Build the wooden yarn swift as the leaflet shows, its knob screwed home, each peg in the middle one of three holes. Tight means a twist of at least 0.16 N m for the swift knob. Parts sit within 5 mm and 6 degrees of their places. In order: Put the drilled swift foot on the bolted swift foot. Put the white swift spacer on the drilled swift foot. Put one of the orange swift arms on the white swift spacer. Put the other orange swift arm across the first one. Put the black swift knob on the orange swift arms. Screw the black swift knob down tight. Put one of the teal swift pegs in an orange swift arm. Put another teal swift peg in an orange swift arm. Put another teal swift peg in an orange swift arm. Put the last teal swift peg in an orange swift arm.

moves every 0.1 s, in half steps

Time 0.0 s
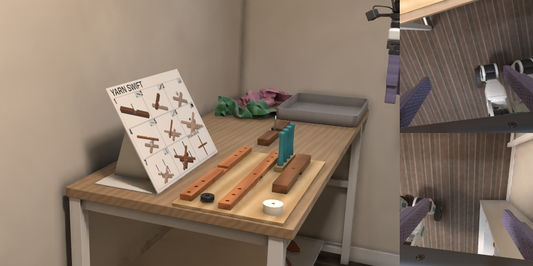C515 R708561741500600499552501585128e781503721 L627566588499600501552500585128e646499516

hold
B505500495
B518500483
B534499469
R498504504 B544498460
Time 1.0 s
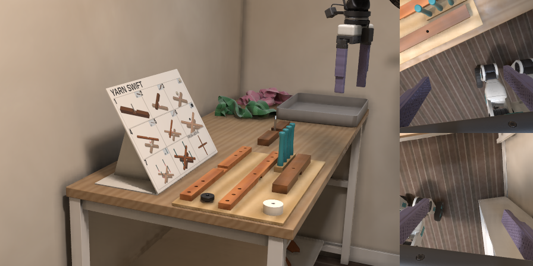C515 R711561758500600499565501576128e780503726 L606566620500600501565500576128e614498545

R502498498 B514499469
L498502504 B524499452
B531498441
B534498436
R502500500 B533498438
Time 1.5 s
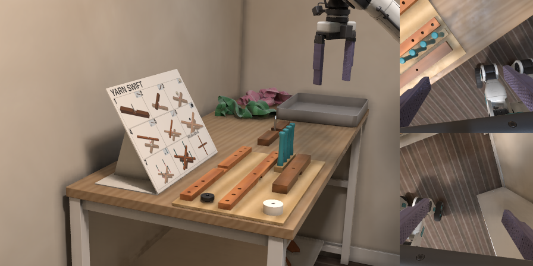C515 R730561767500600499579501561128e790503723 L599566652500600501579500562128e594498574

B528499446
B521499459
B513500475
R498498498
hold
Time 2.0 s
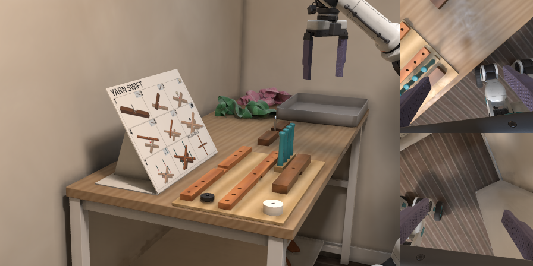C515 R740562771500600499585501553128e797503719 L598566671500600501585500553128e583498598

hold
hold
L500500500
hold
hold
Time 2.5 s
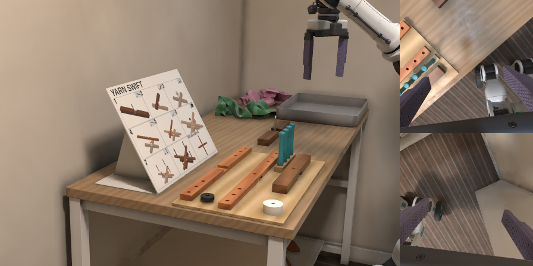C515 R740561770500600499585501553128e796503719 L598566670500600501585500553128e583499597

hold
L491506493500492500497
L480512484500480500492
L471516474500472500500
L465518470500468500495
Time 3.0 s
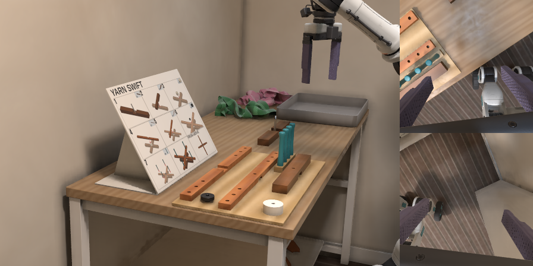C515 R740561770500600499585501553128e796503719 L594569666500600501575499566115e582501593

L464520468500464500500
L464520468500462500496
L464520468500464500500
L463520469498464502495
L465518470498462502500
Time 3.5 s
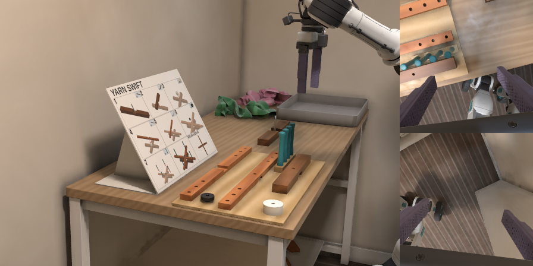C515 R740561770500600499585501553128e796503719 L584574656500600501548500588106e580510584

L465516470500462500496
L467516472500464500500e493544473
L467518472498464502496e492546479
L467518472498464502500e494546479
L467518472500464500496
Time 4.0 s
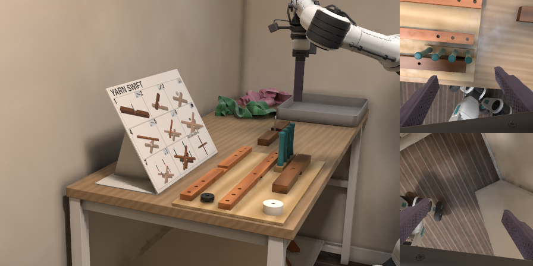C515 R740561770500600499585501553128e796503719 L575579648499600501514499599094e578523576

L467518472500462500500
L467518472500462502495
L467518472498464502500
L465518470498464500496
L466520468500464500500
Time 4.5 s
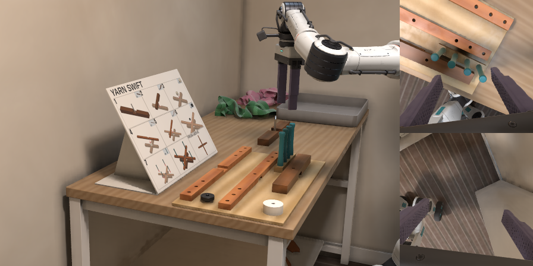C515 R740561770500600499585501553128e796503719 L567584640500600501479499598085e577541572

L468520468500464502496e504574498
L468520468498462502500e509538491
L470520466498462500496e514518480
L472522464500464500500e517516478
L476526461498464502495e519520474
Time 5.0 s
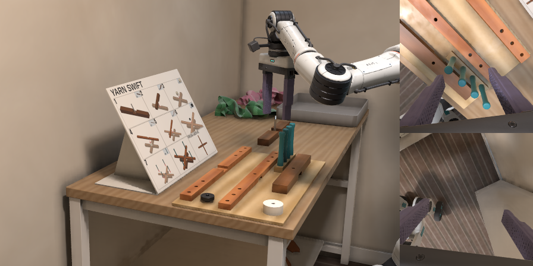C515 R740561770500600499585501553128e796503719 L559590631500600500446499584072e580554569

L483526458498464502500e524524471
L489528454500464500494e528526469
L502532448500464500500e537530462
L513538443498462502496e545534459
L526544437498462502500e558540454
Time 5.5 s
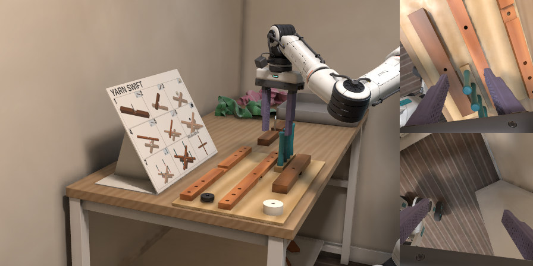C515 R740561770500600499585501553128e796503719 L560599617499600500420499560062e590563559

L536552434500464500496e568540454
L537558440500468498500e572528450
L530560449498474500500e567520458
L518554468498484500500e547516475
L508542487e525510489
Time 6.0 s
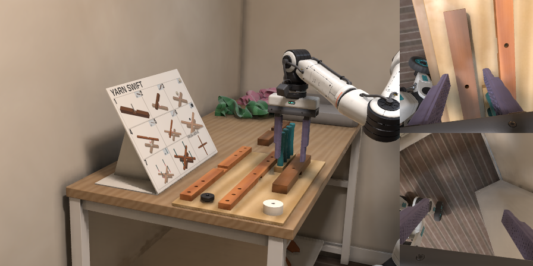C515 R740561770500600499585501553128e796503719 L568613604499600499408499540058e607571548

L502524496
L500508498500500500500
hold
hold
L500516500
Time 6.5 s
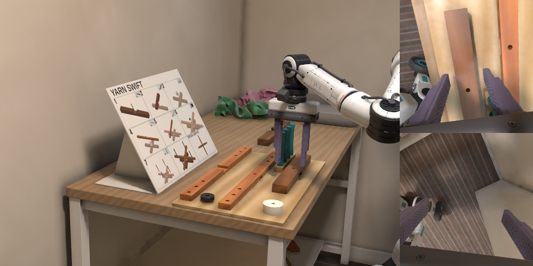C515 R740561770500600499585501553128e796503719 L568617604499600499408500539058e609571547

L502532500
L502538498
L502534500
L502530500
L502524500
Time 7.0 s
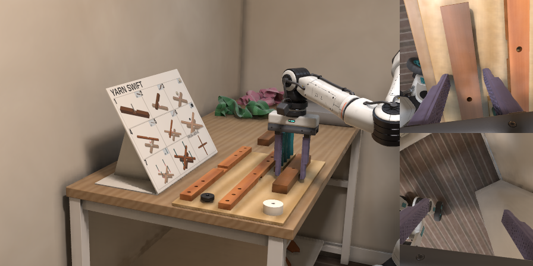C515 R740561770500600499585501553128e796503719 L569626604500600499408500540058e612573546

L500514500
hold
hold
L500500500500500500470
hold
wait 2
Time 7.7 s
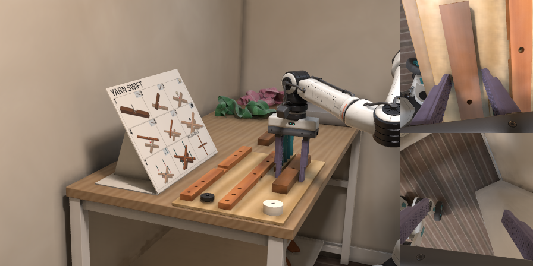C515 R740561770500600499585501553128e796503719 L568627604499600499408500539044e612573546

hold
hold
L500498500
L500486500
L500470500
L500450502
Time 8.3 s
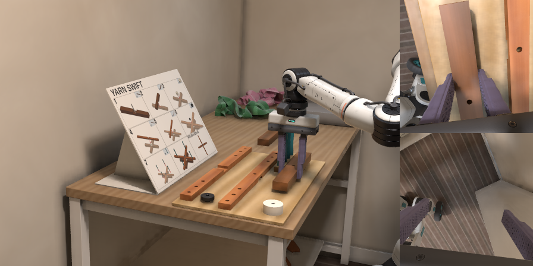C515 R740561770500600499585501553128e796503719 L569624604499600499408500540040e612573546

L496436500e481486504
L496426500e475482507
L498424500e473484509
L500434500e475482507
L500450500e480472502
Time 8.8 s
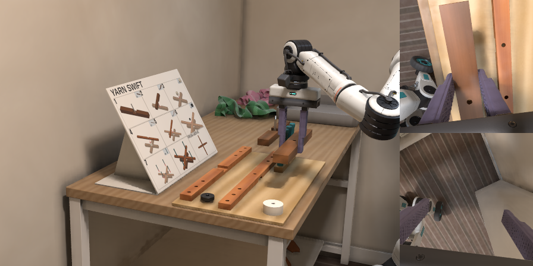C515 R740561770500600499585501553128e796503719 L568605604499600500408499539040e606569548

L500472500e490478497
hold
hold
hold
L499476506500502500500e490480499
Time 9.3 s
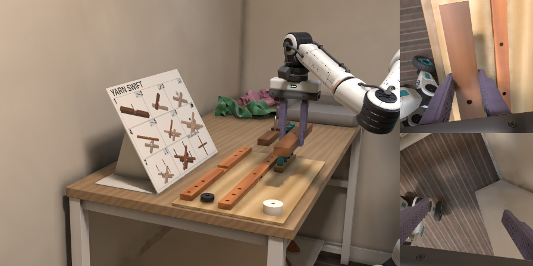C515 R740561770500600499585501553128e796503719 L568602604500600499408500540040e604566548

L500454514500504500500e478460501
L502450536500512500500e460454515
L501456563500522500500e444458534
L500470589500530500500e432466550
L502482603502534498500e430468562
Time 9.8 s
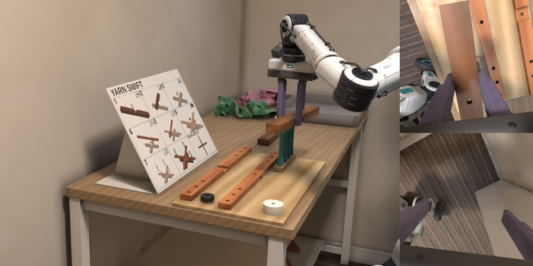C515 R740561770500600499585501553128e796503719 L568591619499600499417500556040e592555555

L502488607502536498500e433460571
L500488603502536500500
L500492589502530502500
L502494569502524500500
L502498536
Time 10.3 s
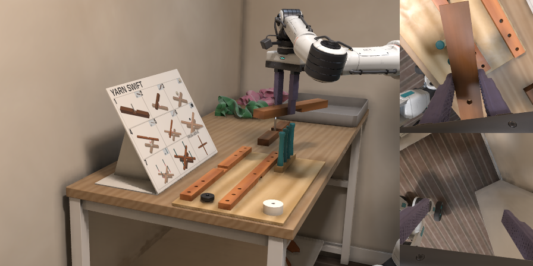C515 R740561770500600499585501553128e796503719 L568588642499600499436500577040e577542572

hold
L498500500502500500500
hold
hold
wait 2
L500498498
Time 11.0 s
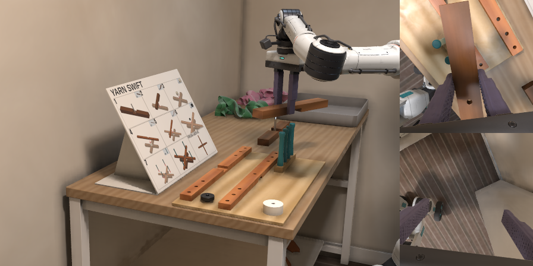C515 R740561770500600499585501553128e796503719 L567589643499600500436500577040e577541573

hold
L498498498
L498500496500498498500
L498500496
L498500498
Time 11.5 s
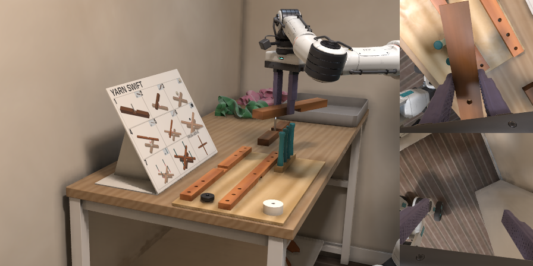C515 R740561770500600499585501553128e796503719 L567589642500600500435500576040e577542572

L496500498
L498500496502498500500
hold
L498500500e500502498
L498500500500500498500e500502500
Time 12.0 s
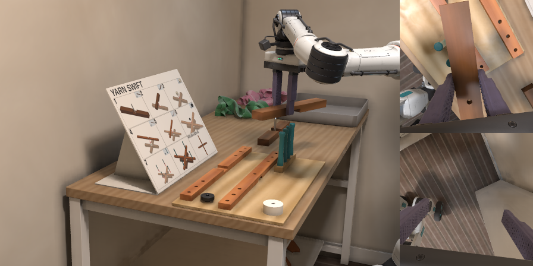C515 R740561770500600499585501553128e796503719 L566589641500600500435499576040e578543571

L500500500500500496500e500502500
L500500502e500500500
L500500504e500500500
L502502504502500498500e500498502
L503500506e500498502
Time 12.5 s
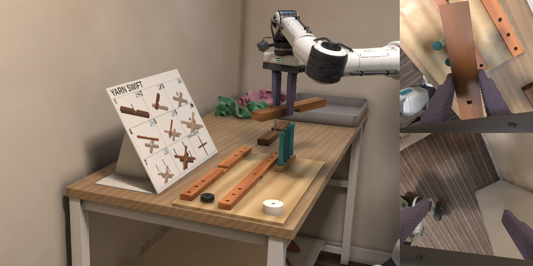C515 R740561770500600499585501553128e796503719 L567589642502600501435500576040e578543572

L501500506502502498500e498496504
L501500508500504498500e495494505
L503500508e497494506
L503498508500502500500e495494505
L503496508502504500500e497492506
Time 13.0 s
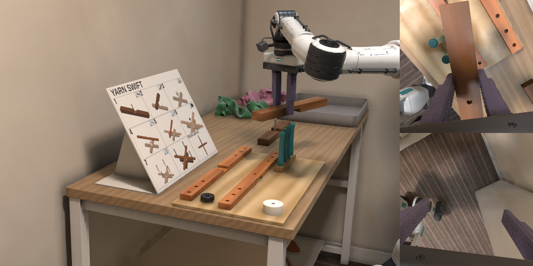C515 R740561770500600499585501553128e796503719 L567590644503600501437501577040e577541573

L503496510502504500500e495490507
L501496510500504500500e497490510
L501496510500504502500
L501496510500504502500
L501494508
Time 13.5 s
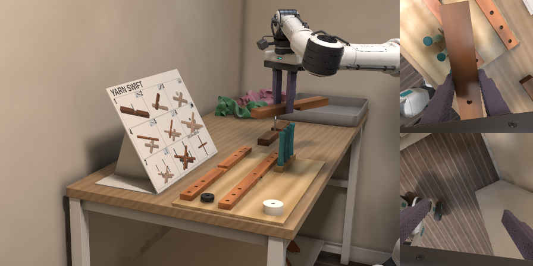C515 R740561770500600499585501553128e796503719 L567589647501600501440500580040e576539575

L501494508500504500500
L499494506500504502500
L499494506
L500494504500502502500
L500494504
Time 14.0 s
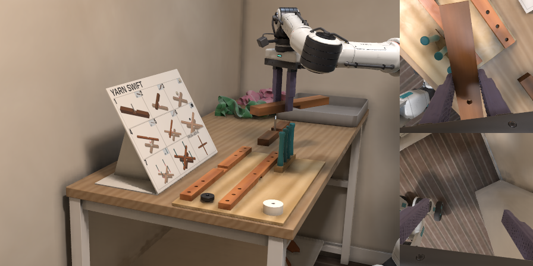C515 R740561770500600499585501553128e796503719 L567588648500600501442499581040e575537577

L500496504498502502500e501482506
L500496504e504464502
Le513442493
Le525408491
hold
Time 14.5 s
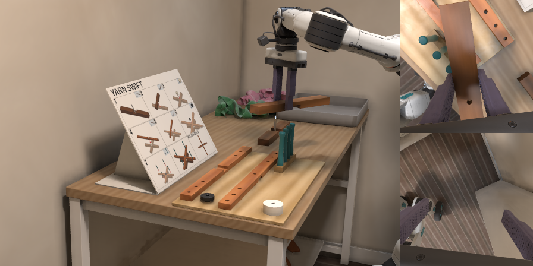C515 R740561770500600499585501553128e796503719 L567587649499600499442500582040e577524577

hold
hold
hold
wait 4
L500498498
L503498494 B501500499
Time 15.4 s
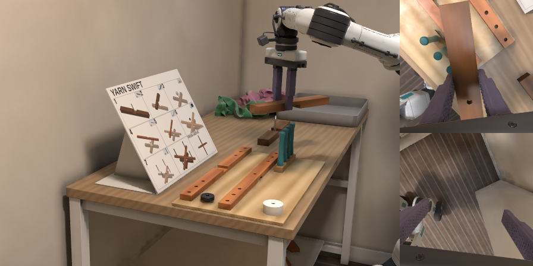C515 R740561770500600499585501553128e796503719 L567587649499600500442500582040e578522577

R502500500 L503498492 B503500498
R504500500 L505500493 B504500498
L505500491 B505500497
R502500498 L506498487 B506500497
R502500498500502500500 L506498485 B506500496
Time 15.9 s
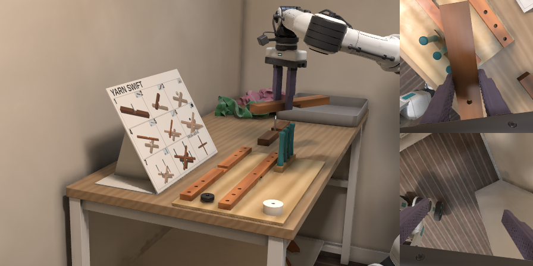C515 R741561772500600499585501552128e796503720 L567587649499600500443500582040e577527577

L506500483500498500500 B506500496
R502500498 L508500483 B507500496
L506500483 B507500496
L506500483e493580507 B507500496
L506500483498498498500e498566504 B506500496
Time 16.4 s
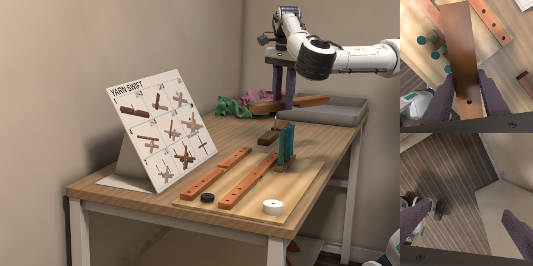C515 R742561774500600499587501550128e796504721 L567587650499600500443499582040e573544581

L504500480e502540498 B505500497
R500500500 L504500482500498500500e505522495 B504500497
R498498502 L504498486e505512495 B504500498
L503498490e505500493
R498500502500498500500 L501498494e502502498 B502500499
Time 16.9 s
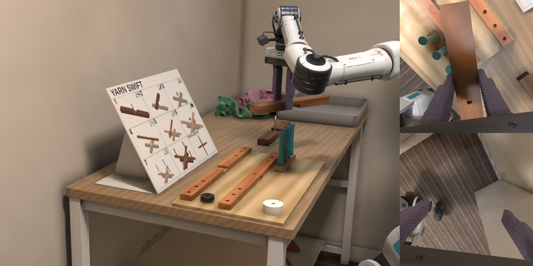C515 R741561776500600499587501549128e795503723 L567587649499600500443499582040e572551583

L502500496
R498500500 L500500498500498500500
R496500502
R498500500 L500498498
hold
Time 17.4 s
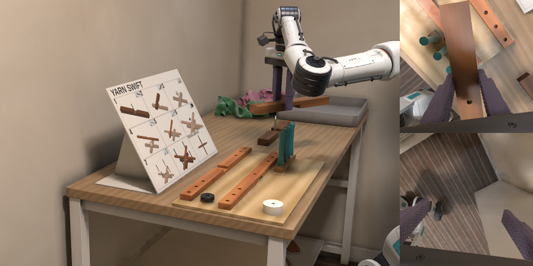C515 R741561776500600499587501550128e795503723 L567587649499600500442500582040e572552583

hold
R500500500
R500494500 L500500500
R500488500e500488500 Le502498498
R500482500e500480500 Le504496498
R500476500e500474500 L500500500e504494498
